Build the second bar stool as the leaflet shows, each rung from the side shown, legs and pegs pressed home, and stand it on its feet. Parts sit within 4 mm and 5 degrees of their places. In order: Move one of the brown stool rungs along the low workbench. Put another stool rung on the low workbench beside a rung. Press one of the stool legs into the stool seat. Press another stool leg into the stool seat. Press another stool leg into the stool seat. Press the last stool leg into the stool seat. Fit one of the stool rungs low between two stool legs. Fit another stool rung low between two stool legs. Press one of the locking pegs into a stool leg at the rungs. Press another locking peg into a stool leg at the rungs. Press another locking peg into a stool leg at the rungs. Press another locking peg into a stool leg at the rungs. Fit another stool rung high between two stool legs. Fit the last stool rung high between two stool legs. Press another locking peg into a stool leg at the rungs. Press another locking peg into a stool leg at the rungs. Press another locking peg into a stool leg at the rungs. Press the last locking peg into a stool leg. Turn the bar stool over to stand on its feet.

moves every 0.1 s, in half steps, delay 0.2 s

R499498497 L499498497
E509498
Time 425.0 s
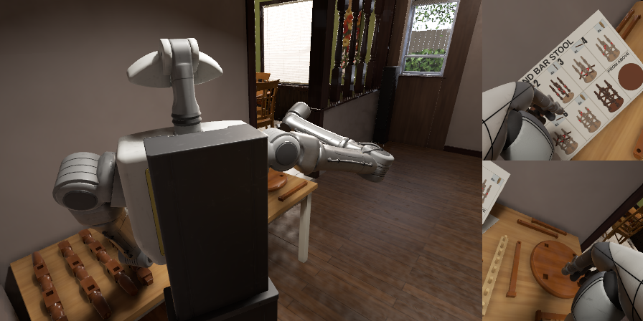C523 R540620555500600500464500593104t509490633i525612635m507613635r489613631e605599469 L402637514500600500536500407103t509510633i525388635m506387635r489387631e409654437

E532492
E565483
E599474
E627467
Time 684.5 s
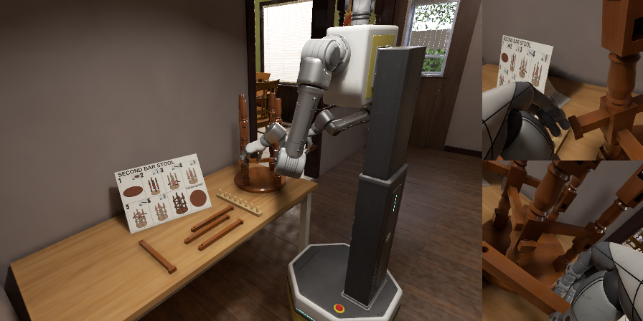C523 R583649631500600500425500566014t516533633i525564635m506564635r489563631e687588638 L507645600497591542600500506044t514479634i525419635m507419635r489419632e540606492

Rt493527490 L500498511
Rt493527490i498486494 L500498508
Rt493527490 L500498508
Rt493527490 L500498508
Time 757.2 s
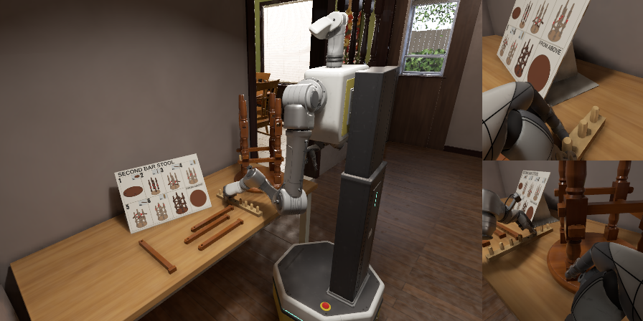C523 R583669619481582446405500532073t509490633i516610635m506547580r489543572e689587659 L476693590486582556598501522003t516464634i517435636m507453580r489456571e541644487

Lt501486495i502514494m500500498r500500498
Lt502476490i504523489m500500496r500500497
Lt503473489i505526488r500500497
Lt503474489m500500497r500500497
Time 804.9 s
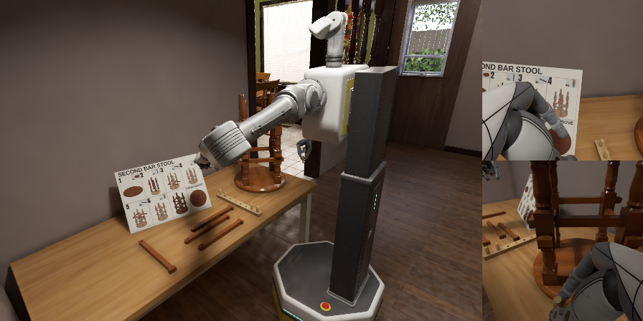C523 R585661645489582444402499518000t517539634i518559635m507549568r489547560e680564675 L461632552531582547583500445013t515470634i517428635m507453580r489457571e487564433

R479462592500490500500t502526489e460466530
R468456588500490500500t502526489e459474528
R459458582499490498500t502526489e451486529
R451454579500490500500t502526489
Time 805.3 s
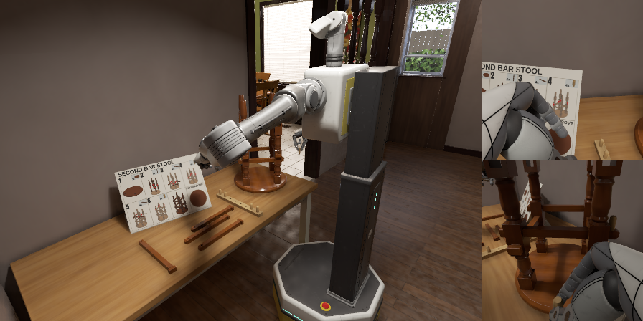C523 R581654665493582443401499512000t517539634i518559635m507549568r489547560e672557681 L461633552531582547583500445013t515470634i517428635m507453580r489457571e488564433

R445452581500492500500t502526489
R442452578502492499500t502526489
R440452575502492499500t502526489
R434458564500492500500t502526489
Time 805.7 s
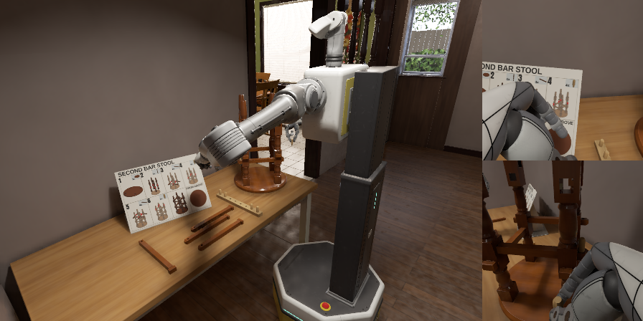C523 R569643684497582442400500504000t517539634i518559635m507549568r489547560e661555687 L461632552531582547583500445013t515470634i517428635m507453580r489457571e488564433

R424464556500494500500t502526489
R410472542501494502500t502526489
R398482523t502526489
R394488509502496499500t502526489
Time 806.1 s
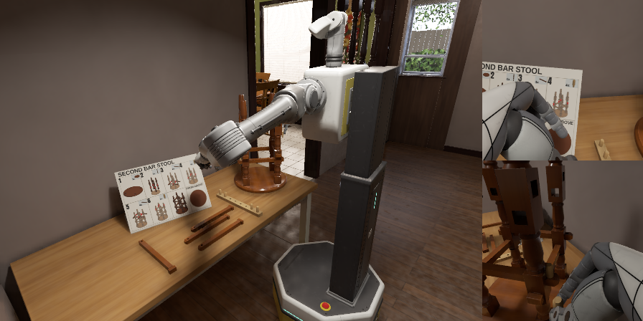C523 R556636695500581442400500500000t517539634i518559635m507549568r489547560e646558692 L461632552531582547583500445013t515470634i517428635m507453580r489457571e488564433

R393490504t502526489
R395488498501498502500t502526489
R397488488t502526489
R400488478t501526489
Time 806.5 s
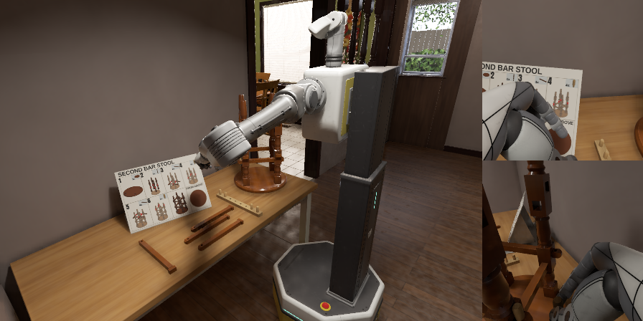C523 R531634698502581442400500497000t517539634i518559635m507549568r489547560e626563695 L461633552531582547583500445013t515470634i517428635m507453580r489457571e488564433

R404492470t501526489
R406496463503498503500t501526489
R408498459t501526489
R418500459t501526489
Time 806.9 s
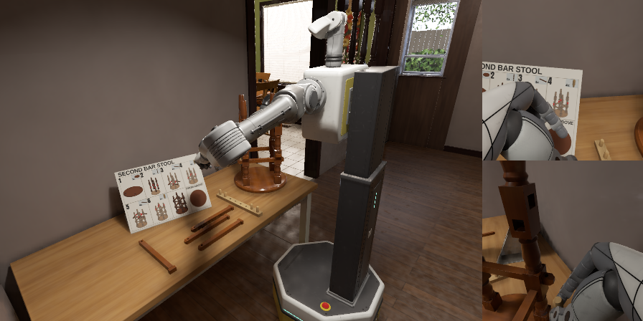C523 R513633693502581442400500496000t517539634i518559635m507549568r489547560e609566694 L461632552531582547583500445013t515470634i517428635m507453580r489457571e488564433

R436502459501502502500t501526489
R460506460t501526489
R484510464t501526489
R500510474t501526489
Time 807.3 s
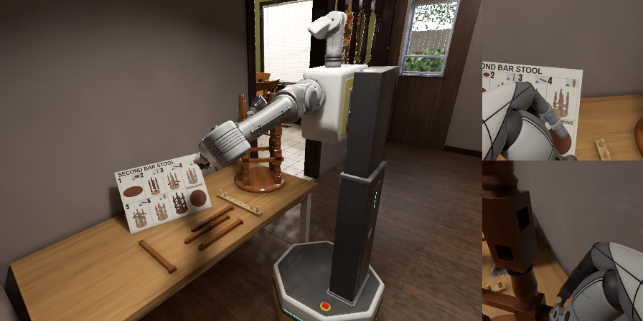C523 R497633685501582442400499496000t517539634i518559635m507549568r489547560e598568691 L460633552531582547583500445013t515470634i517428635m507453580r489457571e488564433

R506506488t501526489
Rt501526489
Rt501526489
Rt501527489
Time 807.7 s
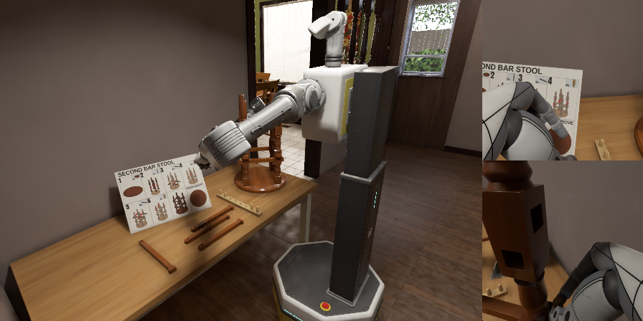C523 R495635681501582443400498496000t517539634i518559635m507549568r489547560e599568691 L460633552531582547583500445013t515470634i517428635m507453580r489457571e488564433

R503498497498500501500t501527489
R503502495497500500500t501526489
R504504492497500500500t501526489
R502504493t501526489
R502502496t501527489
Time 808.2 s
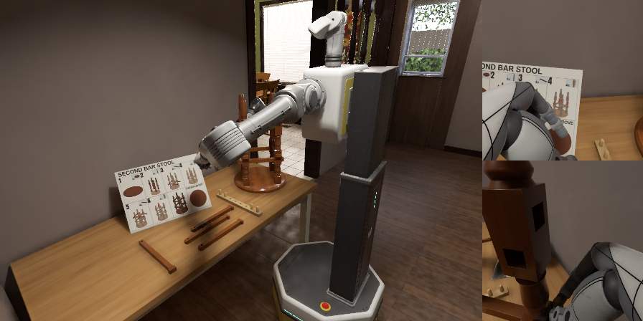C523 R496636680501581442400498496000t517539634i518559635m507549568r489547560e599569691 L461632552531582547583500445013t515470634i517428635m507453580r489457571e488564433

Rt501527489
R503502500t501527489
R503504500t501526489
R503504500t501527489
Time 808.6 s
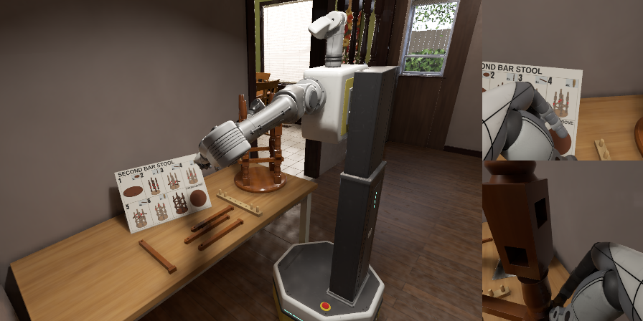C523 R496637679501581441400498496000t517539634i518559635m507549568r489547560e599570691 L461632552531582547583500445013t515470634i517428635m507453580r489457571e488564433

R502506499t501527489
R502508499t501527489
R502508499t501527489
R503508500t501527489
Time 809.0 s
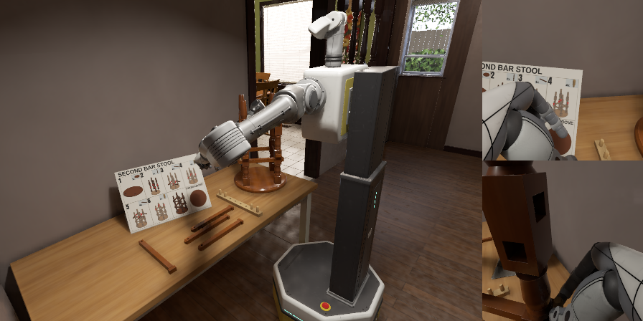C523 R496638679501581441400498496000t517539634i518559635m507549568r489547560e598571690 L461632552531582547583500445013t515470634i517428635m507453580r489457571e488564433

Rt501527489
Rt501527489
Rt501527489
Rt501527489
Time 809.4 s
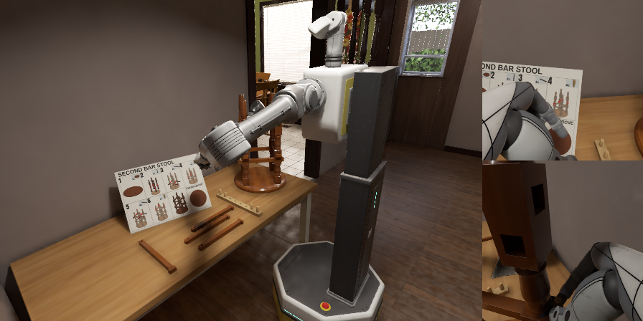C523 R496639679501581441400498496000t517539634i518559635m507549568r489547560e598572690 L461633552531582547583500445013t515470634i517428635m507453580r489457571e488564433

Rt501527488
R502504499t501528488i505474487
R502508499t501528488i505473487
R502508499t501528488
R503506500t501528488
R503506500t501528488
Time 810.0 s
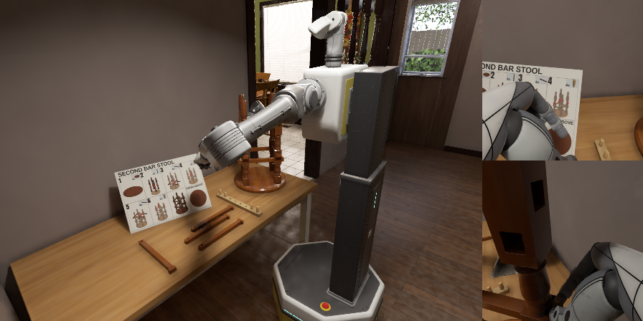C523 R495640679501581441400498496000t517539634i518559635m507549568r489547560e598572690 L461632552531582547583500445013t515470634i517428635m507453580r489457571e488564433

R502508499t501528488
R503508497t501528488
R503508497t501528488
R504508499t501528488
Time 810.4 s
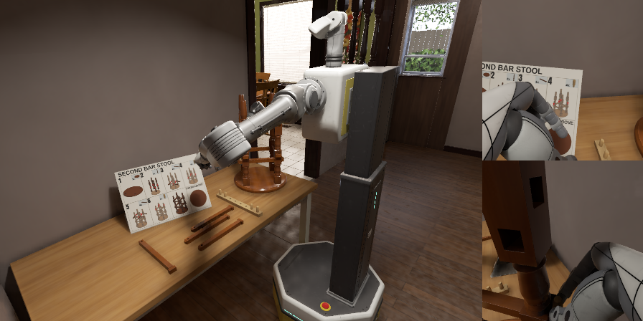C523 R495641679501581441400498496000t517539634i518559635m507549568r489547560e598573690 L461632552531582547583500445013t515470634i517428635m507453580r489457571e488564433

R502510499t501528488
Rt501528488
Rt501528488
R504506499t501528488
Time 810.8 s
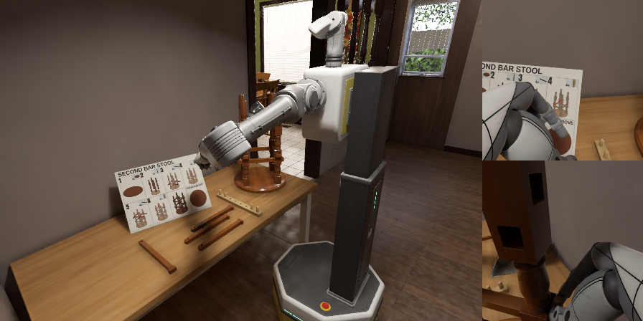C523 R495641679501581441400498496000t517539634i518559635m507549568r489547560e597573689 L461633552531582547583500445013t515470634i517428635m507453580r489457571e488564433

R504508499t501528488
Rt501528488
R502510499t501528488
Rt501528488
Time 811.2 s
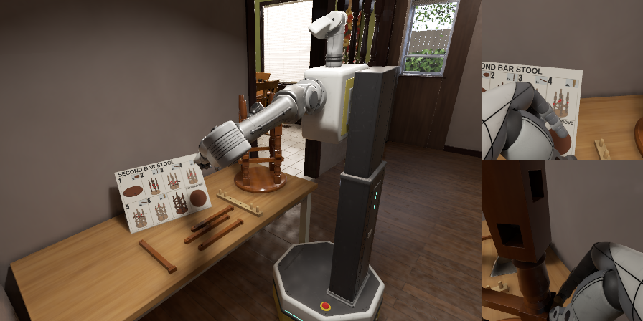C523 R496642679501581441400498496000t517539634i518559635m507549568r489547560e597573689 L461632552531582547583500445013t515470634i517428635m507453580r489457571e488564433

Rt501528488
Rt501528488
R504510499t501528488
Rt501528488
Rt501528488
Rt501527488
Rt501528488
Rt501527488
Rt501527488
Rt501527488
R502508499t501527488
R502504499t501527488
R503500500t501527488
R503496500t501527488
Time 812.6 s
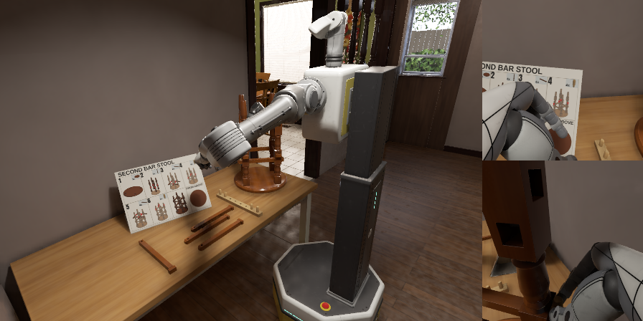C523 R495642679501581441400498496000t517539634i518559635m507549567r489547560e597574689 L461632552531582547583500445013t515470634i517428635m507453580r489457571e488564433

R502496499500500500500t501528488
R502494499t501528488
R502492499t501528488
R502492499t502528488
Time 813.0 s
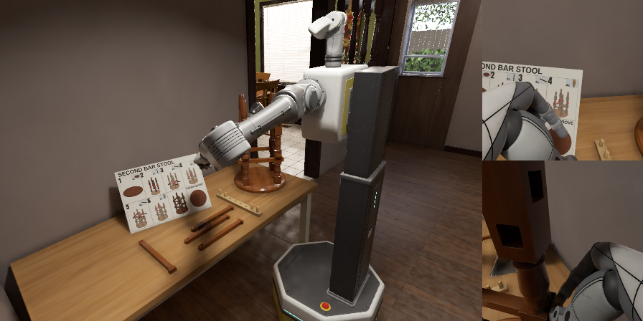C523 R495641679501581441400498496000t517539634i518559635m507549567r489547560e597573690 L460632552531582547583500445013t515470634i517428635m507453580r489457571e488564433

R502492499t502528488
R502498499t502528488
Rt502528488
Rt502528488
Rt502528488
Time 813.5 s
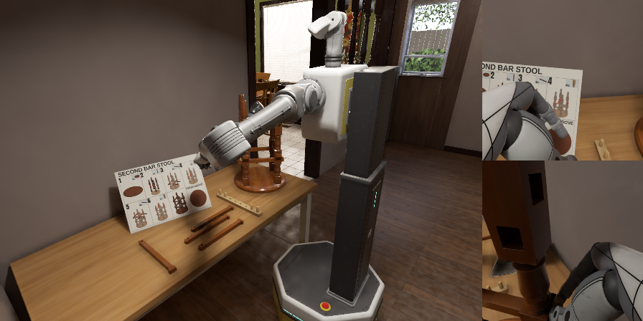C523 R495641679501581441400498496000t517539634i518559635m507549567r489547560e598573690 L461632552531582547583500445013t515470634i517428635m507453580r489457571e488564433

Rt502528488
Rt502528488
Rt501526489i504475487
Rt501513495i502487495
Rt500499500i499500500
Ri500501500
hold
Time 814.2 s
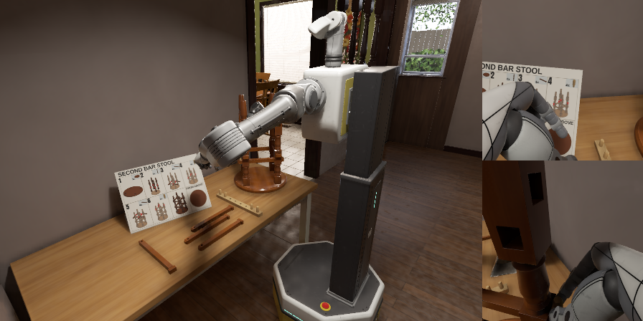C523 R495641679501581441400498496001t516537634i518560635m507549567r489547560e597573690 L461632552531582547583500445013t515470634i517428635m507453580r489457571e488564433

Rt500500499i500501500
Rt500499500i500501500
Rt499496500i499506500m500500501r500499501
Rt499491500i499512499m500499505r500498505
Rt499493500i498513499m500499504r500499506
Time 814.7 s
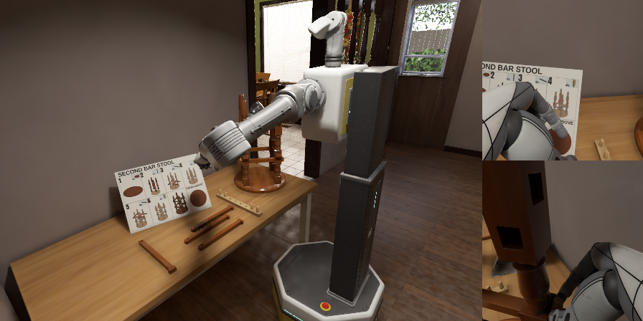C523 R495641679501581441400498496004t516535634i518562635m507549568r489546560e597573690 L461632552531582547583500445013t515470634i517428635m507453580r489457571e488564433

Rt500497500i499506500m500499508r500499506
Rm500500505r500499506
Ri500498501m500500505
Rr500499503
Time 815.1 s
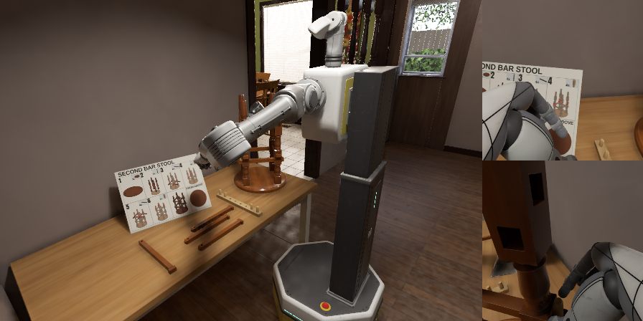C523 R495641679501581441400498496015t515529634i516573635m507547575r489544568e597573690 L460632552531582547583500445013t515470634i517428635m507453580r489457571e488564433

Rm500500502
Rm500500502r500500501
Rm500500502
R504496502m500500502
R502496506
R501490514
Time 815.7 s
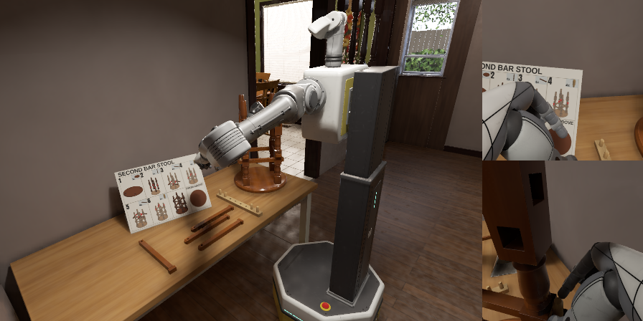C523 R495641679501581441400498496014t515530634i516572636m507547579r489544571e598573690 L460632552531582547583500445013t515470634i517428635m507453580r489457571e488564433

R500482523
R512472537 L504502499500500503500
R529468546 L507508499499498506500
R555472548 L510516500498496510500
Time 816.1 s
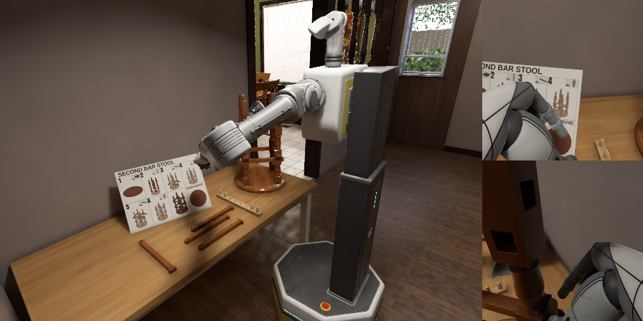C523 R495639683501581441400498496014t515530634i516572636m507547580r489544571e597571690 L460633552531582547583500445013t515470634i517428635m507453580r489457571e488565432

R577484541502500499500 L514526501496494514500
R595492534 L516534500495492519500
R602492533500500497500 L518538501495490522500
R604492527 L520540499495490522500
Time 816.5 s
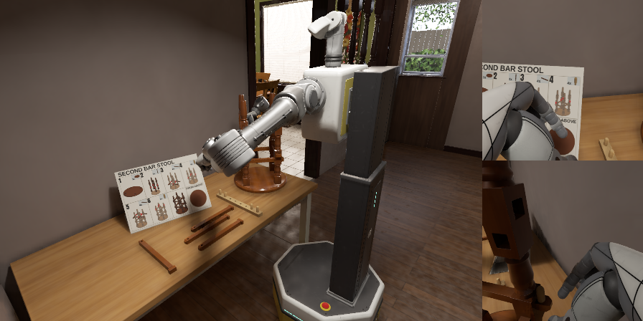C523 R507634692501581442400499496014t515530634i516572636m507547580r489544571e609567693 L462637552523586546585505447013t515470634i517428635m507453580r489457571e493576432

R603496517500500497500 L518540501494490521500
R607500508 L516540500492490522500
R607502506500502500500 L515540503493492523500
R608508503 L515540503495492522500e552574520
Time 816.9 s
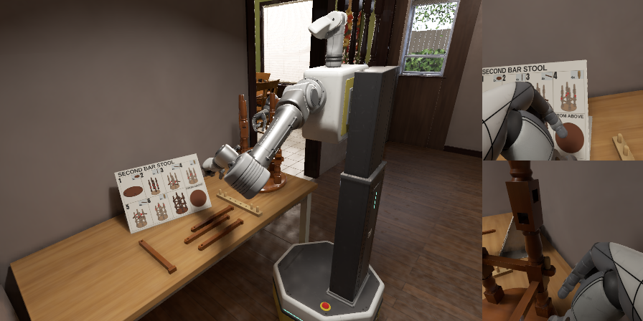C523 R529633697502582443400500497014t515530634i516572636m507547580r489544571e627562695 L465646552506590543587517453013t515470634i517428635m507453580r489457571e504594433

R606510497499502498500 L516542500495490522500e553568521
R602516489502506499500 L516542500495490522500e560566523
R601522482507512499500 L516544500495490522500
R591534473513520497500 L517544499494490521500
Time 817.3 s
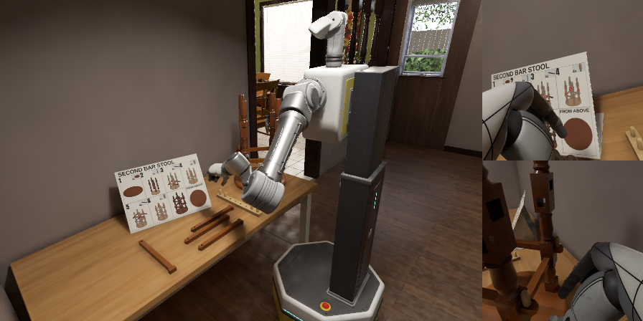C523 R551635697501582443400500499014t515530634i516572636m507547580r489544571e646558692 L467654552489591539586529458013t515470634i517428635m507453580r489457571e516608437

R576542467517526496500 L517544502494492521500
R560548459520528496500 L516544500493492523500
R548552458523528497500 L514544499493490523500e566546531
R539554456524526498500 L517544499495490522500e561540531
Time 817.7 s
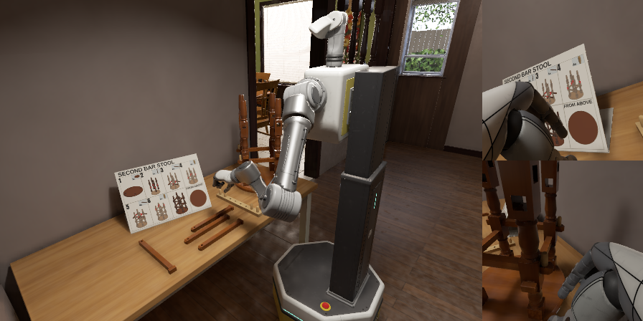C523 R568643692494588452401501514014t515530634i516572636m507547580r489544571e663552686 L470663553472590534583540461013t515470634i517428635m507453580r489457571e531620442

R529556456527524499500 L518544501495492522500
R519556454528522500500 L516540500495492519500
R509554451531520503500 L513536497495492517500
R503554449532520505500 L510528497497494513500
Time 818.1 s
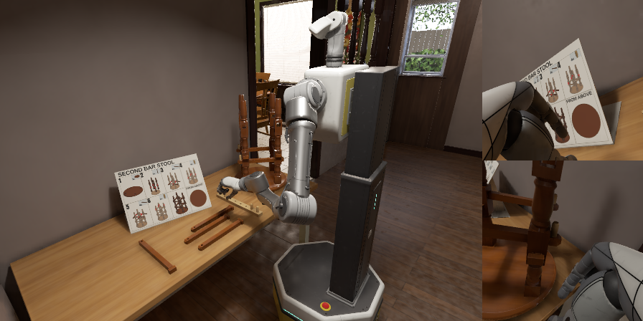C523 R575655685488595471405499532014t515530634i516572636m507547580r489544571e672556681 L472672553456585527578552464013t515470634i517428635m507453580r489457571e543628449

R493552447534518504500 L507520497499496508500
R490546449531516503500 L503512497499498506500
R492540455527514504500 L502504499
R496532467521510504500
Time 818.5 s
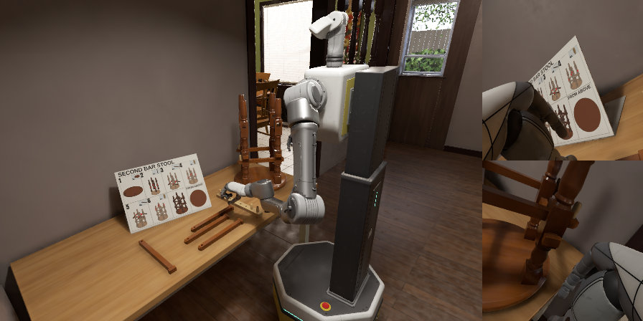C523 R575666675484599494411488543014t515530634i516572636m507547580r489544571e676572676 L474678552448582524575558467013t515470634i517428635m507453580r489457571e547630452

R498522476515508503500
R500514484508506501500
hold
hold
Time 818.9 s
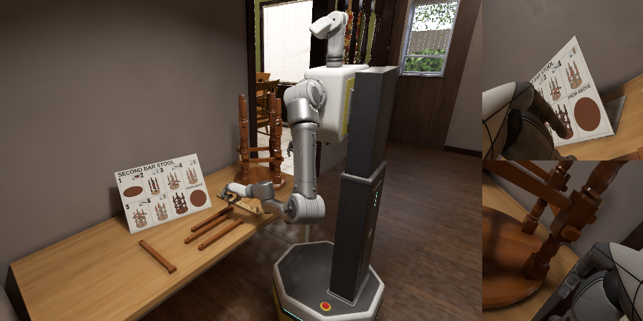C523 R574673670482598509415480548014t515530634i516572636m507547580r489544571e677583671 L474678552447582523574558467013t515470634i517428635m507453580r489457571e547630452

hold
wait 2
L499500496
L498500494
hold
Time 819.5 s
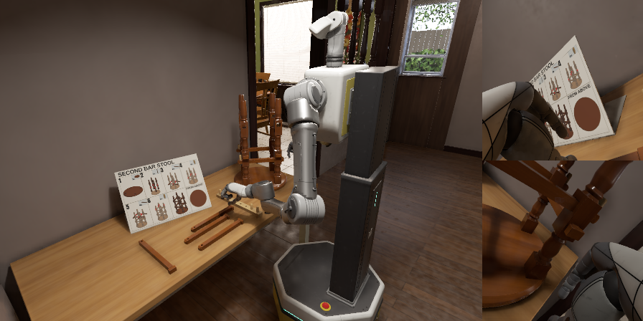C523 R574673670482598509415480548014t515530634i516572636m507547580r489544571e677583671 L474678552447582524574558467013t515470634i517428635m507453580r489457571e547630452

hold
hold
B496501499
B485504497
B470508495
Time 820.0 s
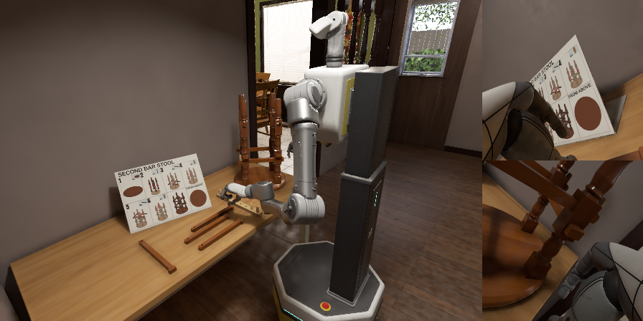C523 R575673670482598509415480548014t515530634i516572636m507547580r489544571e677583671 L474678552447582523574558466013t515470634i517428635m507453580r489457571e547630451

R504494492503500500500 B456511493
B447513491
B442515490
B443515490
